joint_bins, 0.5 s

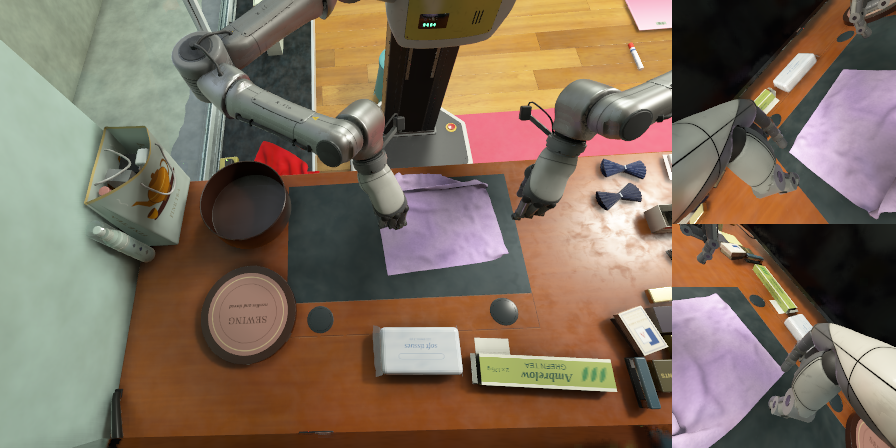R joints 65 69 -57 113 -112 62 -143, 580 -188 123, 0 0 -100, 91 42 0, 25, tips 14 22 134, 17 79 135, 7 47 80, -11 43 72. L joints 89 61 -84 114 -116 57 -118, 573 98 121, -1 0 -100, -93 36 1, 25, tips 14 -22 134, 16 -79 135, 7 -47 80, -11 -43 71. Torso joints 606. Camera 882 -266 856, -36 -5 -93, 3 100 -7

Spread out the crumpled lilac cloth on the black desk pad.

118 95 115 70 128 97 77 62 128 128 128 128 128 128 128 128 128 128 128 128 108 100 122 88 106 113 128 63 128 128 128 128 128 128 128 128 128 128 128 128 128
